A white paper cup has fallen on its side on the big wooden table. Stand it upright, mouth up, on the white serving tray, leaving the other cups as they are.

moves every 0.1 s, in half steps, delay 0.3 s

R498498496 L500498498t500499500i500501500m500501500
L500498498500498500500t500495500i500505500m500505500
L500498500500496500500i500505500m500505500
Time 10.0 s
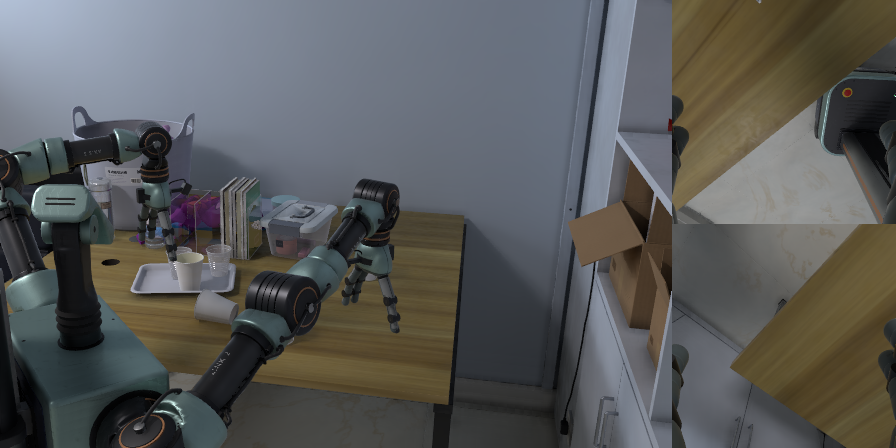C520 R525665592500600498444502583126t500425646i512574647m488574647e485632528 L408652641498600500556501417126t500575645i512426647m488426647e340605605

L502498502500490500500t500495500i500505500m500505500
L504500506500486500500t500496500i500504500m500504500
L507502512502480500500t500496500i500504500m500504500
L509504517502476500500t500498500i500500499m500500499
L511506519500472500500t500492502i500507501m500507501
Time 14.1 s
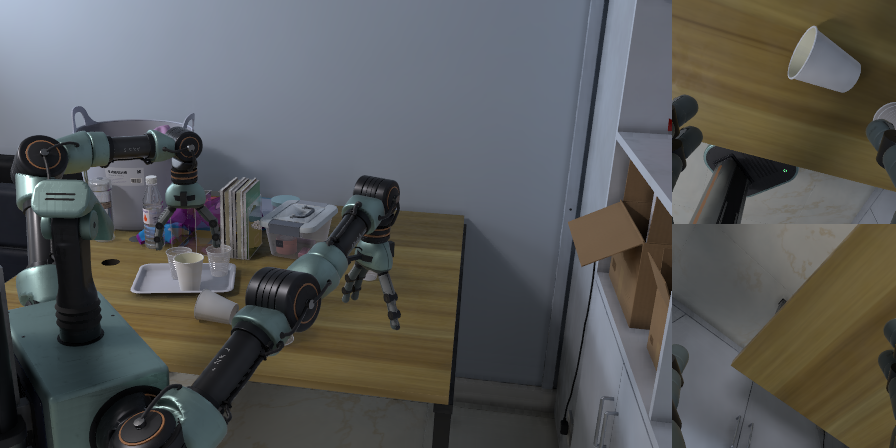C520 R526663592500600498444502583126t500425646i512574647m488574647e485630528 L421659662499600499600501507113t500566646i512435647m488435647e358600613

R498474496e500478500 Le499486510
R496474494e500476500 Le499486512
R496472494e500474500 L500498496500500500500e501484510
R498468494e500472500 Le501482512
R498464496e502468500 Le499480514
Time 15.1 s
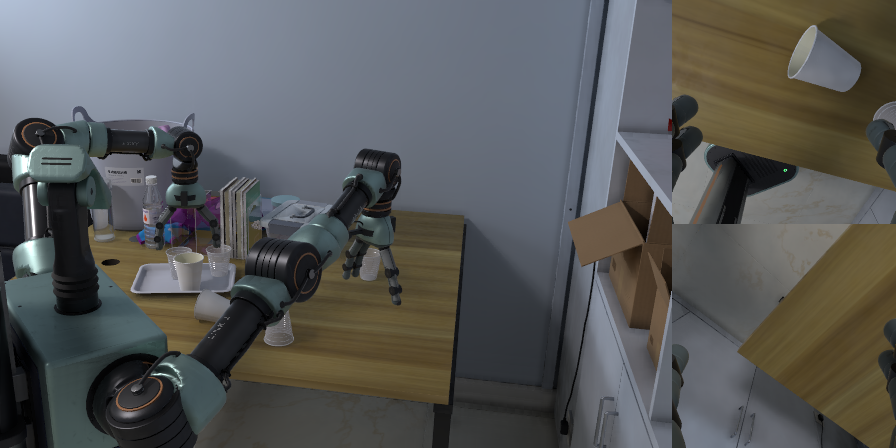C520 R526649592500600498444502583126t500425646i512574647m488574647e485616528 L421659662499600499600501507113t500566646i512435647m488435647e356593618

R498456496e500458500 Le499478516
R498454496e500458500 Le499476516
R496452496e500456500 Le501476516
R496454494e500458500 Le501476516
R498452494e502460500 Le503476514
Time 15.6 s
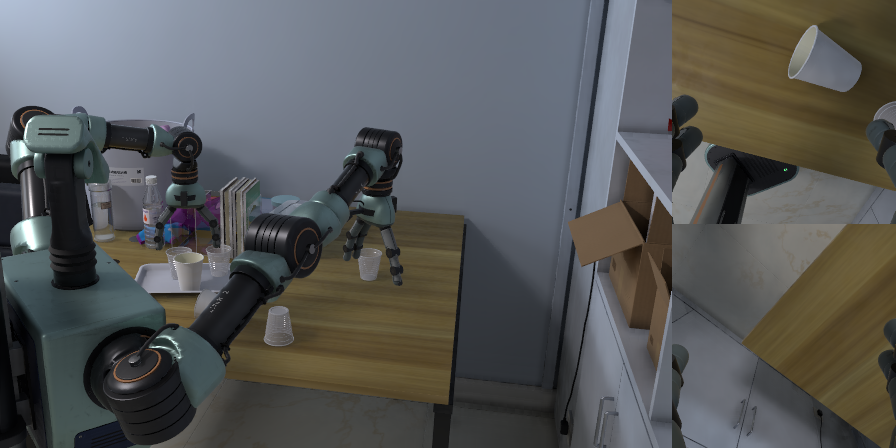C520 R526640592500600498444502583126t500425646i512574647m488574647e485606528 L421659662499600499600501507113t500566646i512435647m488435647e354587622

R498450494e502460500 Le503474514
R498450494e502456500 Le505474514
R498450494e500454500 Le505472514
R498450494e500456500 Le507472512
R496450494e500456500 Le509470513
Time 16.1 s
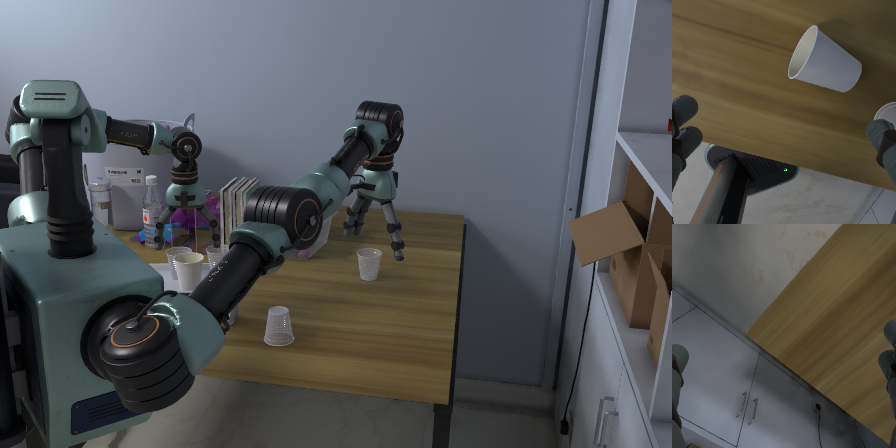C520 R526628592501600498444502583126t500425646i512574647m488574647e485594528 L421659662499600499600501507113t500566646i512435647m488435647e353581626

R496450494e500456500 Le509468513
R498450494e500456500 Le511466511
R498450494e500456500 Le513464511
R498450494e500456500 Le515464511
R496450494e500454500 Le517462509
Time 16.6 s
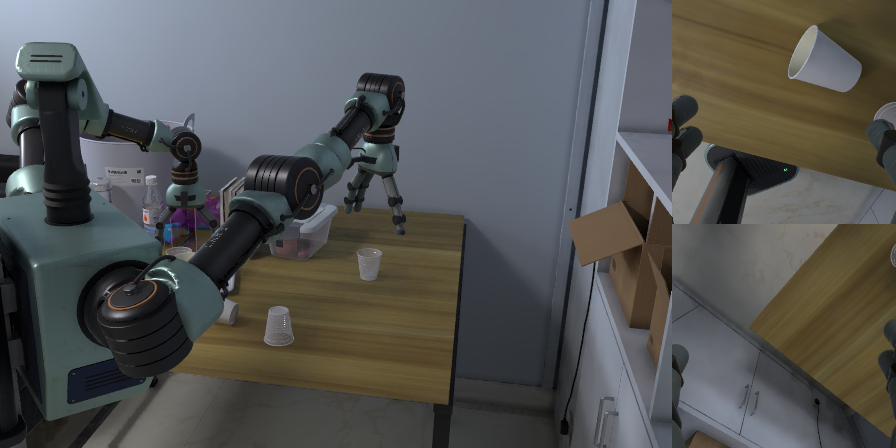C520 R525614592500600498444502583126t500425646i512574647m488574647e485582528 L421659662499600499600501507113t500566646i512435647m488435647e354574629

R496450494e500452500 Le519460509
R498454494e500454500 Le523458510
R498454494e500454500 Le525458510
R498454494e500452500 Le527456510
R496454494e498450500 Le529456510
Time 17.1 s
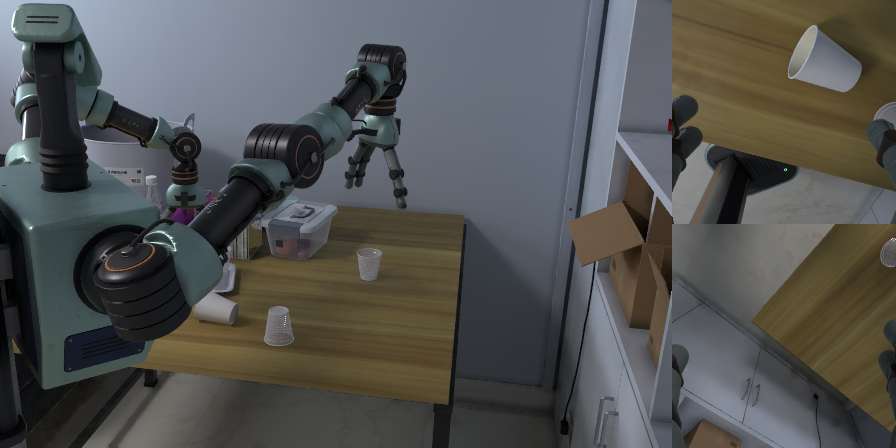C520 R525601592501600498444502583126t500425646i512574647m488574647e485569528 L421659662499600499600501507113t500566646i512435647m488435647e356565632

R496456494e498452500 Le530458508
R496460494e500458500 Le530462508
R498462494e500464500 Le530466506
R499462492e502468500 Le530468506
R499464492e502468500 Le530470506
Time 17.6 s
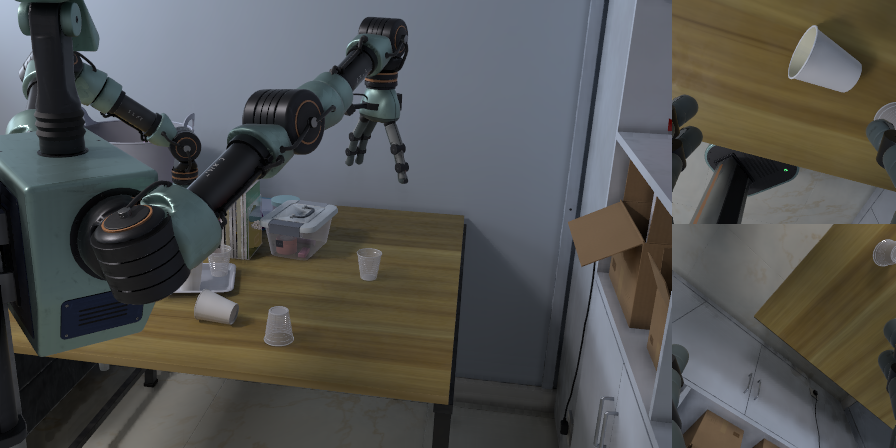C520 R526589592500600498444502583126t500425646i512574647m488574647e485556528 L421659662499600499600501507113t500566646i512435647m488435647e362555634

R497466492e500470500 Le530472506
R496468494e500472500 Le528474506
R496470494e500476500 Le526476504
R497472492e500478500 Le526478504
R497476492e500480500 L498496496e524482504
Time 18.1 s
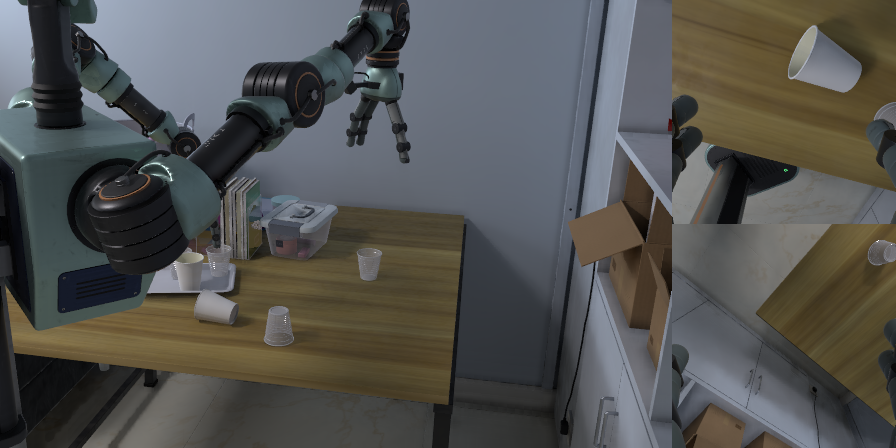C520 R526580592500600498444502583126t500425646i512574647m488574647e485547528 L421659662499600499600501507113t500566646i512435647m488435647e368547636

R497478492e500482500 Le522484503
R497480492e502484500 Le520486503
R497482492e502488500
R497484492e502490500
R497488492e502492500 L498494496
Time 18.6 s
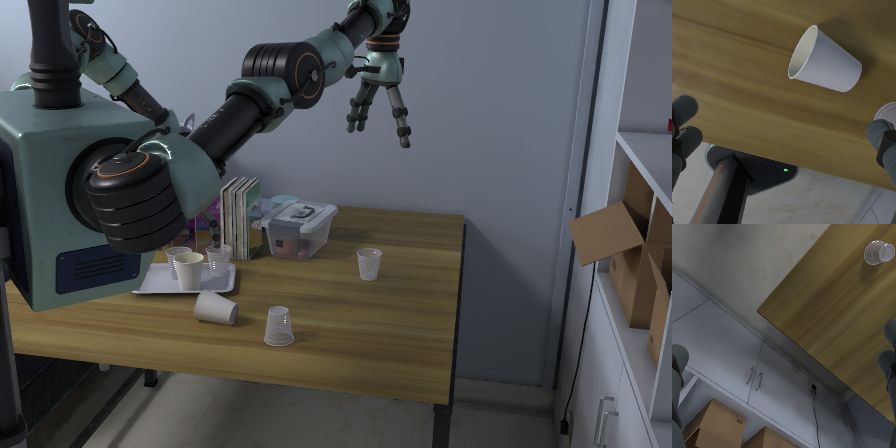C520 R526574592500600498444502583126t500425646i512574647m488574647e485540528 L421659662499600499600501507113t500566646i512435647m488435647e373542637

R497492492e502494500
R496494494e500498498
hold
hold
R497498492
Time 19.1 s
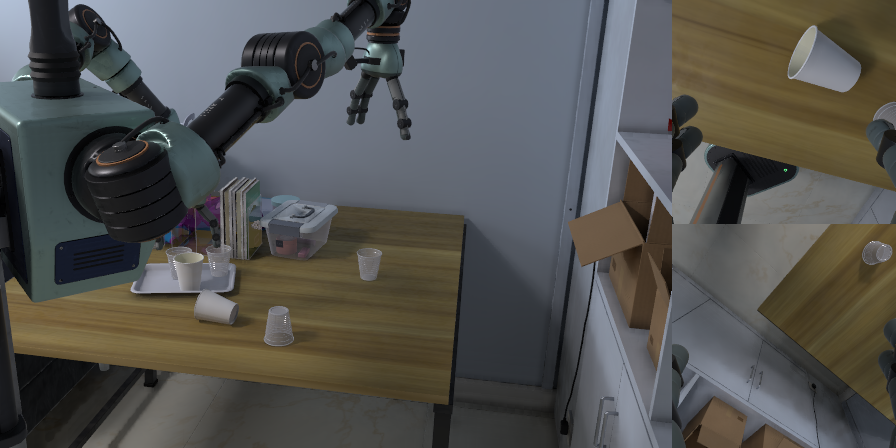C520 R526570592500600498444502583126t500425646i512574647m488574647e485537527 L421659662499600499600501507113t500566646i512435647m488435647e375539637

hold
hold
hold
L498496498
L498494502500498498500
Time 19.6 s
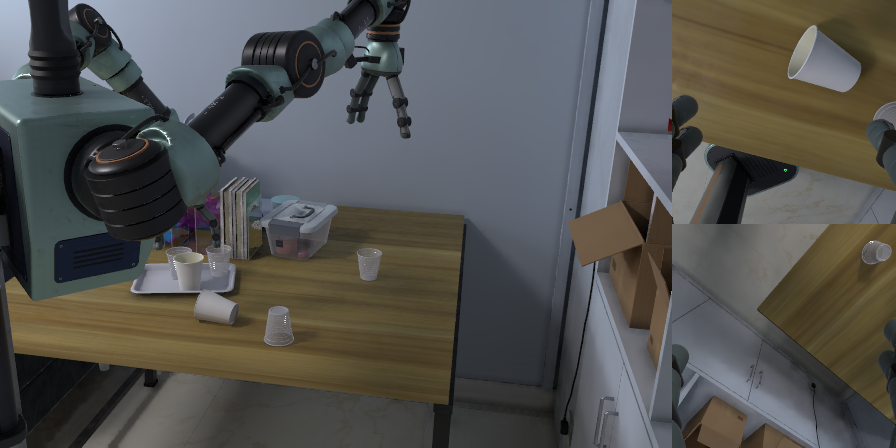C520 R526570592500600498444502583126t500425646i512574647m488574647e485537528 L421659662499600499600501507113t500566646i512435647m488435647e376539637

L495490510502494498500
L493486520502490496500
L488484527502486494500
L484482533503482490500
L482480537503478488500
L477478541501474488500
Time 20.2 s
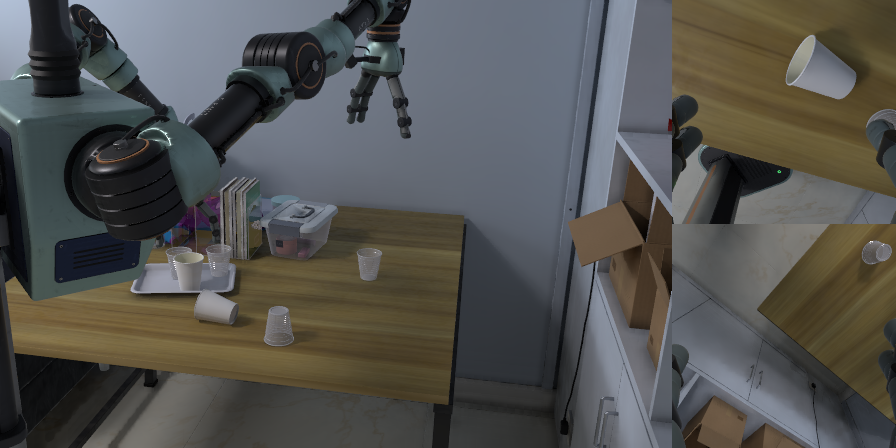C520 R526570592500600498444502583126t500425646i512574647m488574647e485537528 L421658666501600500599499512113t500566646i512435647m488435647e373539638

L473480542501472488500
L469482542499470486500
L465488540497468484500
L463494538495466484500
L464502532493464484500
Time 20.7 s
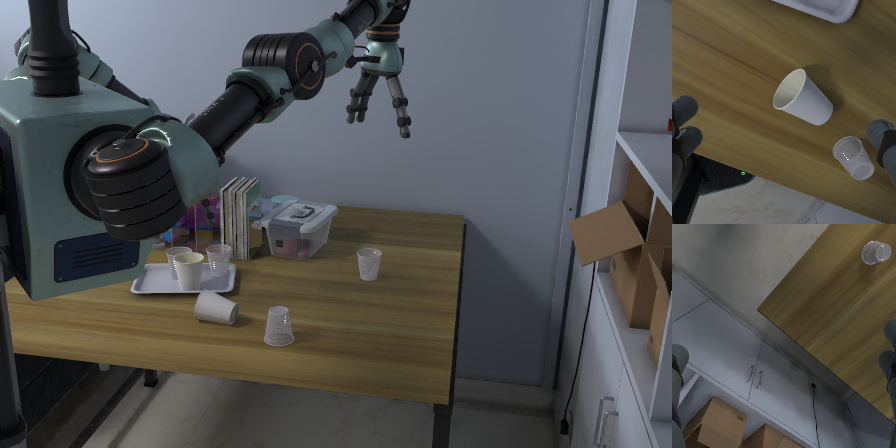C520 R526570592500600498444502583126t500425646i512574647m488574647e485538528 L416653677511599502594489533113t500566646i512435647m488435647e359545637

Re498494498 L464510524491464483500
L467518516489464483500e451580481
L473526508487464481500e459588479
L482532499483468481500e471588478
L489538491481470483500
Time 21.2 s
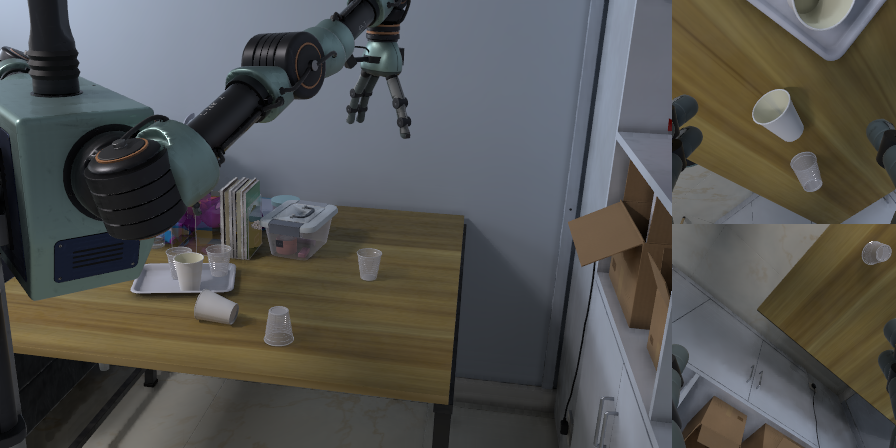C520 R526570592500600498444502583126t500425646i512574647m488574647e485537528 L408654686526597501576479561113t500566646i512435647m488435647e344560634

L499544484479472483500
L510546477479474485500
L518548471479476485500
L526546468477480484500
L530542466479484487500
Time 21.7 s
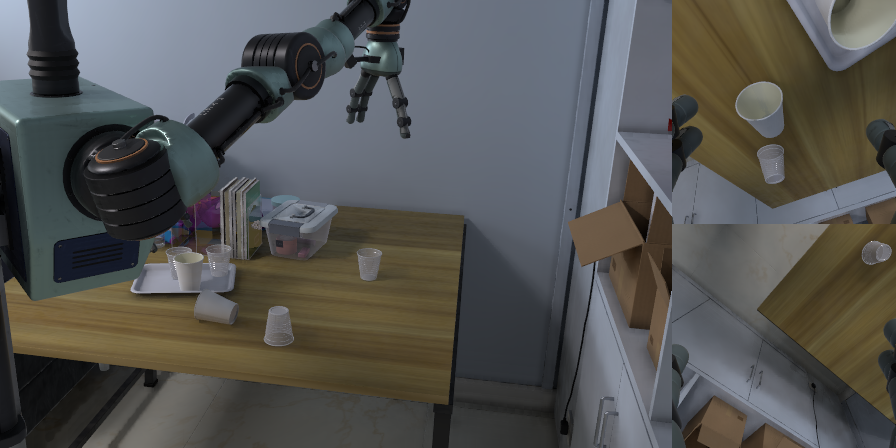C520 R526570592500600498444502583126t500425646i512574647m488574647e485538528 L406664686541591495553481583113t500566646i512435647m488435647e337582628

L536538464481486489500
L536532466483490491500
L534528468483492491500
L530520472486494493500
L526516478488494493500
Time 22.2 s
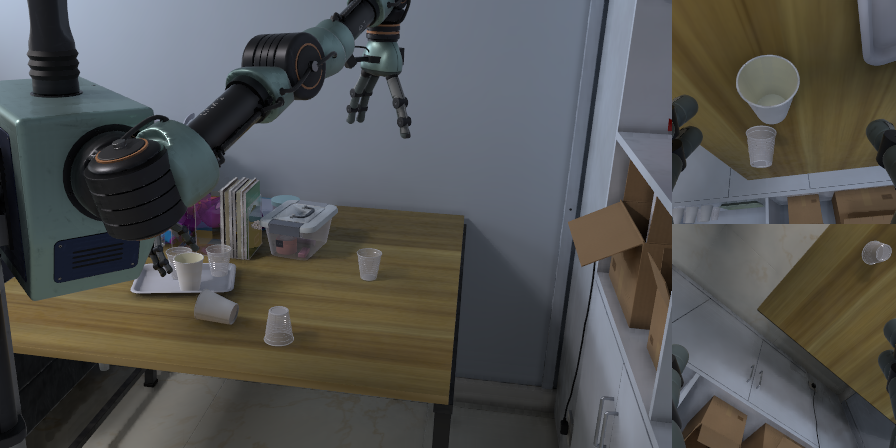C520 R526570592500600498444502583126t500425646i512574647m488574647e485538528 L414676679553583485537493593113t500566646i512435647m488435647e340601623

L519508483492496495500
L509504489
hold
L500498496
hold
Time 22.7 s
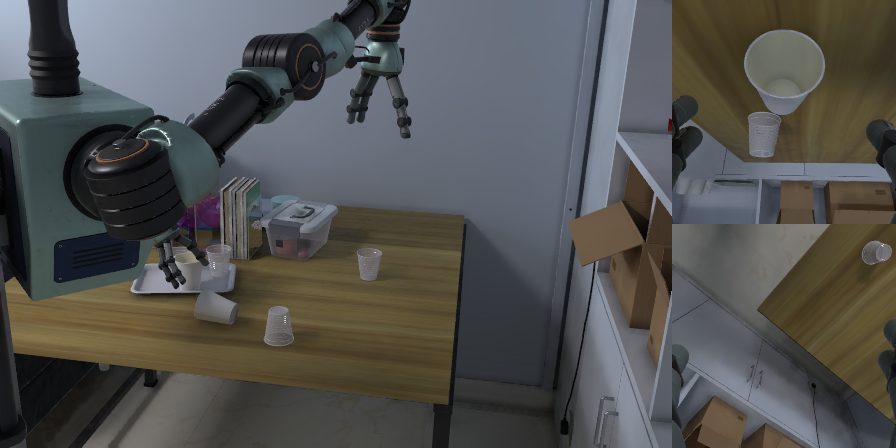C520 R526570592500600498444502583126t500425646i512574647m488574647e485538528 L421681673559578479533501595113t500566646i512435647m488435647e346611620

hold
L500498496t500495500i500503500m500503500
L502502496t500494500i500504500m500504500
L506506494i500504500m500504500
L510510495i500504500m500504500
L512516495
L514520493t500494501i500507501m500507501
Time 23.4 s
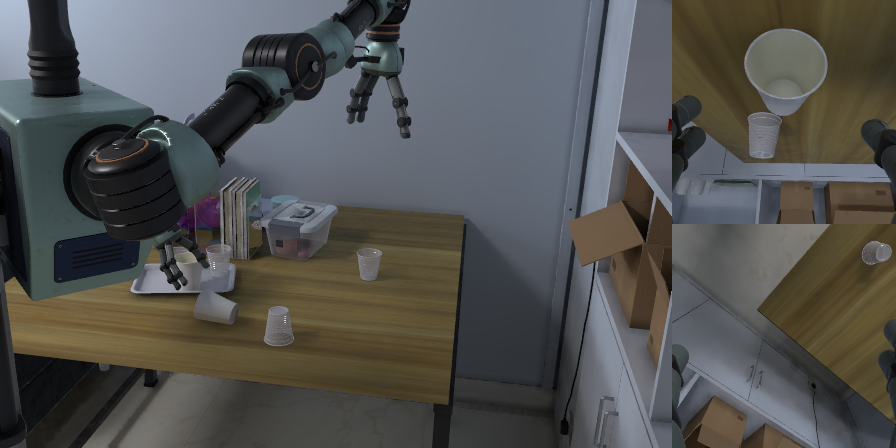C520 R526570592500600498444502583126t500425646i512574647m488574647e485538528 L422682673559578479533501595106t500561646i512438647m488438647e346611620

L517522491t500500499i500501500m500501500
L517522489t500493501i500507501m500507501
L517524489t500482500i500515500m500515500
L519526489t500502499i500498499m500498499
Re498496498 L521528489t500507499
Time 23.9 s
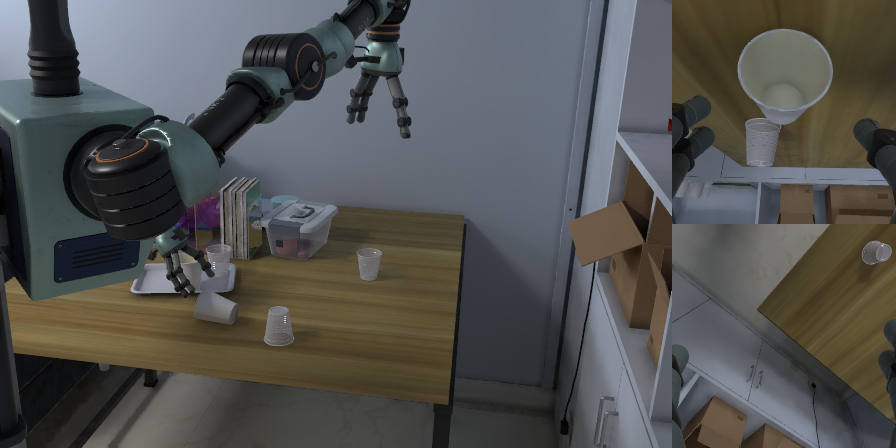C520 R526570592500600498444502583126t500425646i512574647m488574647e485538528 L426687672559578479533501595097t500557646i512444647m488444647e351616618

L519528491500500500500
L519528491
L517524491i500498500m500498500
L514522493
L515522491
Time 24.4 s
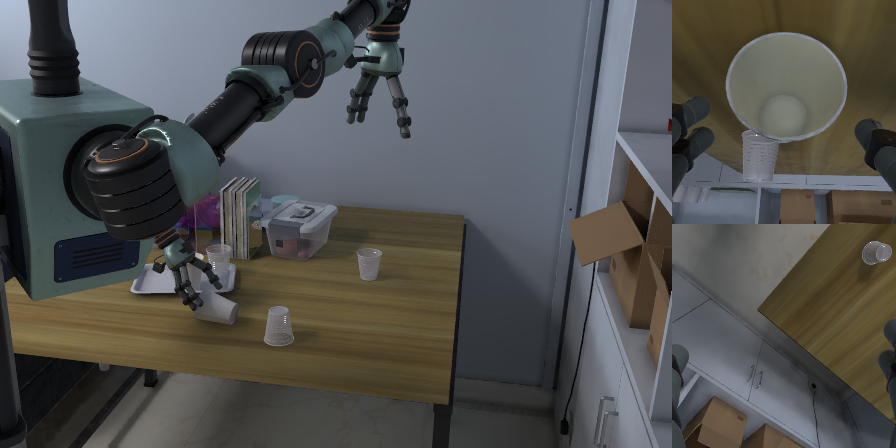C520 R526570592500600498444502583126t500425646i512574647m488574647e485537528 L431694670559578479533501595097t500557646i512444647m488444647e358621616

L512518493
L510514493
L506508494
L504504494
hold
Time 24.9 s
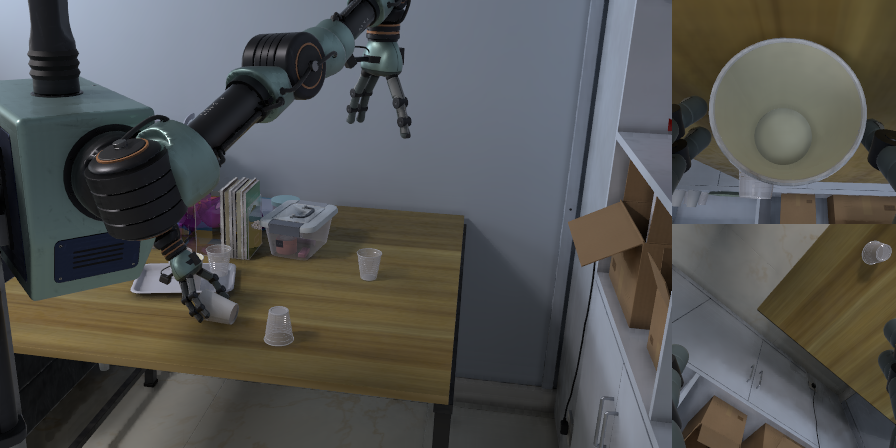C520 R526570592500600498444502583126t500425646i512574647m488574647e485537528 L435701669559578479533501595100t500559646i512442647m488442647e365625615

L500498498
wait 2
Lt500495500i500504500m500504500
Lt500494500i500505500m500505500
Li500505500m500505500
Lt500498500i500505500m500505500
Li500505500m500505500
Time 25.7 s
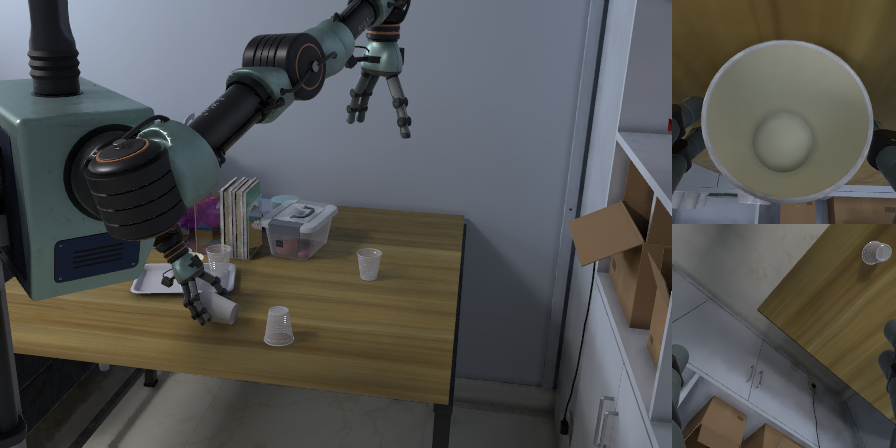C520 R526570592500600498444502583126t500425646i512574647m488574647e485538528 L436702668559578479533501595096t500557646i512443647m488443647e367625614

Lt500499500i500505500m500505500
Lt500498500i500505500m500505500
Lt500497500i500505500m500505500
Lt500496500i500505500m500505500
Lt500496500i500505500m500505500
Lt500496500i500505500m500505500
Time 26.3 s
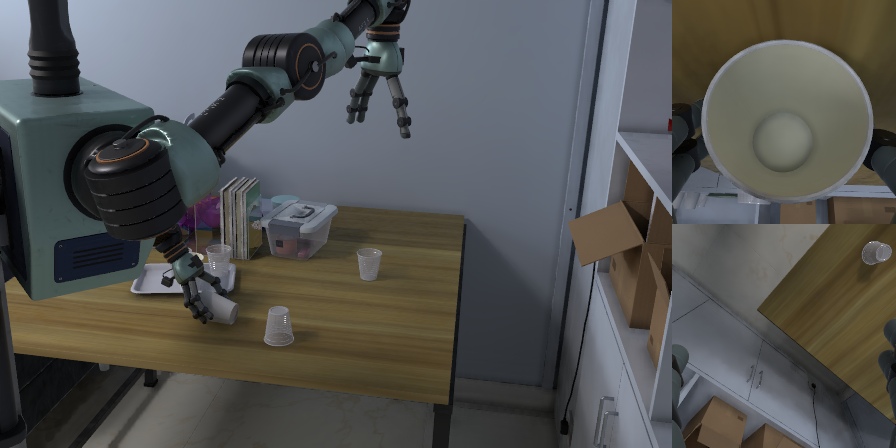C520 R526570592500600498444502583126t500425646i512574647m488574647e485538528 L436702668559578479533501595084t500553646i512451646m488451646e367625614

Lt500497500i500505500m500505500
Lt500497500i500505500m500505500
Lt500496500i500505500m500505500
Lt500496500i500505500m500505500
Lt500495500i500505500m500505500
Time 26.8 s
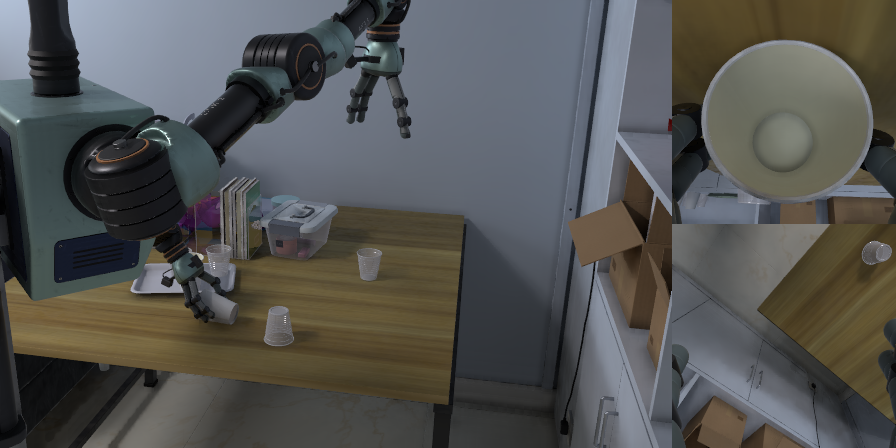C520 R526570592500600498444502583126t500425646i512574647m488574647e485538528 L436702668559578479533501595072t500547646i512458646m488458646e367625614

Lt500500499i500501500m500505500
Lm500505500
Lt500497500i500502500m500501500
Lt500493500i500504500m500501500
hold
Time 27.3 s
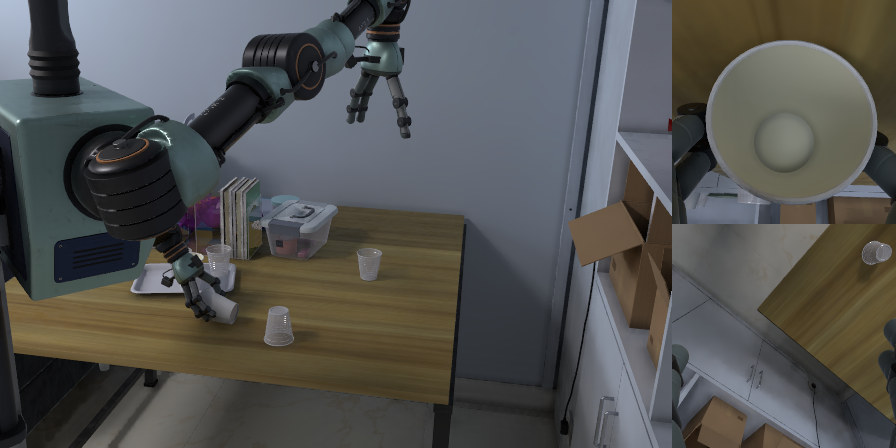C520 R526570592500600498444502583126t500425646i512574647m488574647e485538528 L436702668559578479533501595064t500544646i512463647m488464647e367625614

Lm500503500
Li500505499m500504499
hold
hold
L498490498
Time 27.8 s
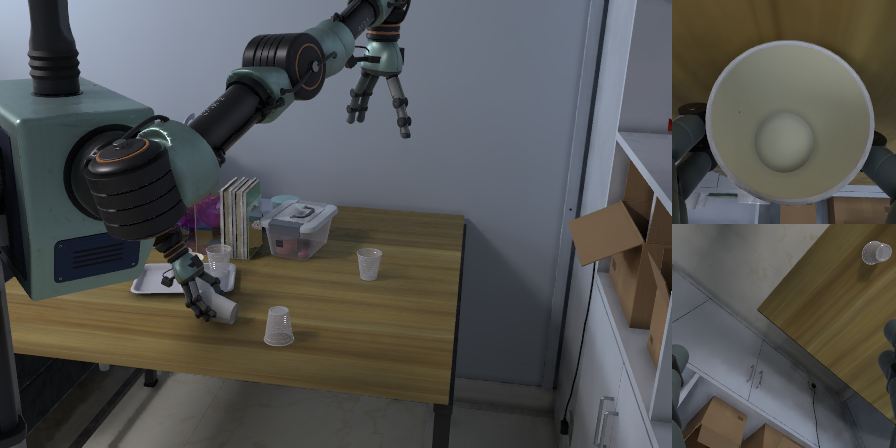C520 R526570592500600498444502583126t500425646i512574647m488574647e485538528 L436702668559578479533501595061t500542645i512463647m488464647e367625614

L498482496
L498478496
L500478496
L500478498
L498478498502502500500
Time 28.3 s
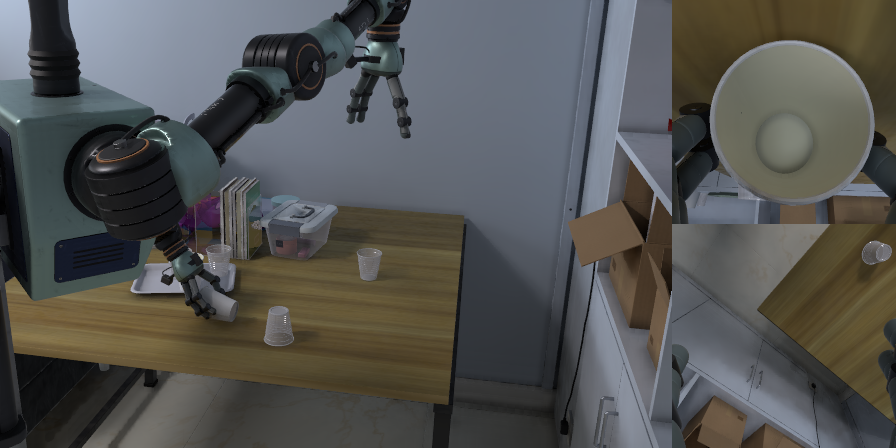C520 R526570592500600498444502583126t500425646i512574647m488574647e485538528 L436700668559578479533501595060t500542645i512465646m488466646e365625614

L496478498504504498500
L496480498508506497500
L494480498510508495500
L494480496510508497500
L494478498510510497500t500495500m500504500
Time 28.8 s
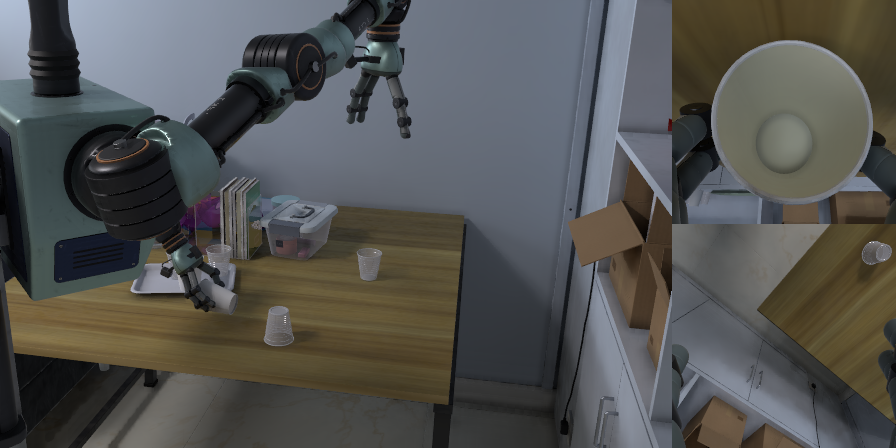C520 R526570592500600498444502583126t500425646i512574647m488574647e485538528 L435696668559578479534499594059t500542645i512465646m488466646e362624615

L494480496512510497500
L492482497512510495500
L492484495514510495500
L490484495514510495500
L490484495514510497500
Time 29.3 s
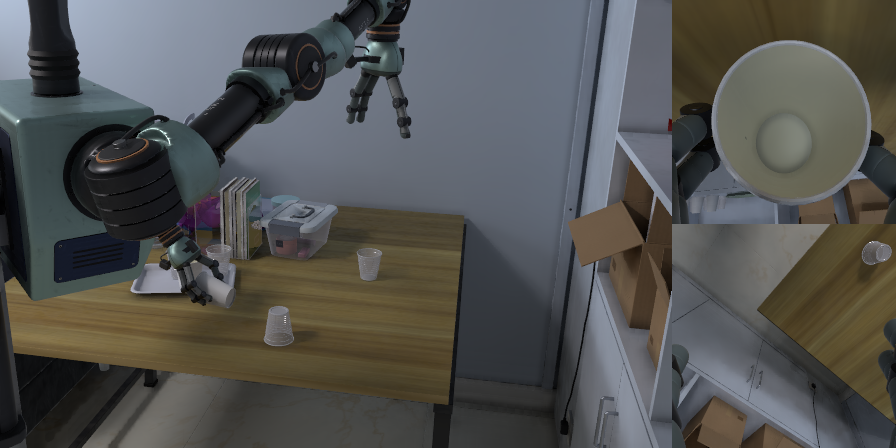C520 R526570592500600498444502583126t500425646i512574647m488574647e485538528 L434691668560578482542488590058t500541645i512465646m488466646e356622615

Re498494498 L488486497514510497500
L488486497516512497500
L486488497516512497500i500505500m500504500
L484488499516512497500
L484488501516512495500
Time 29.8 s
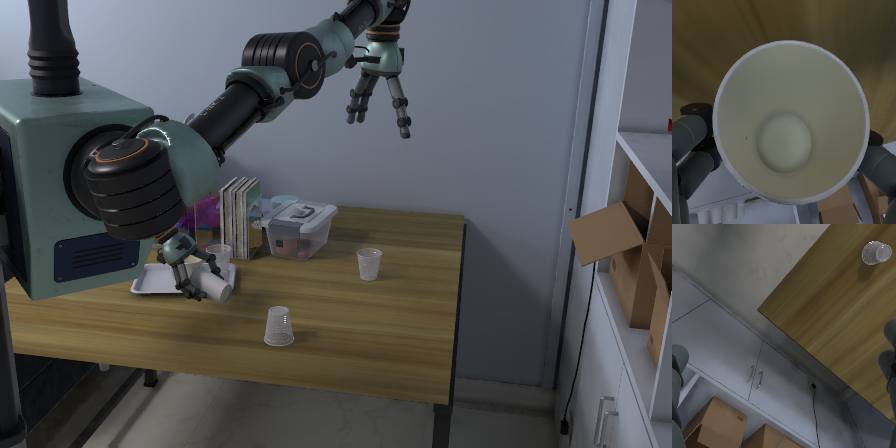C520 R526570592500600498444502583126t500425646i512574647m488574647e485537528 L432688668561578487549476584057t500540645i512465646m488467646e349619615

L484490501518514497500
L482490499518514497500
L482490501518512497500
L480492503518512497500
L480492505520514499500
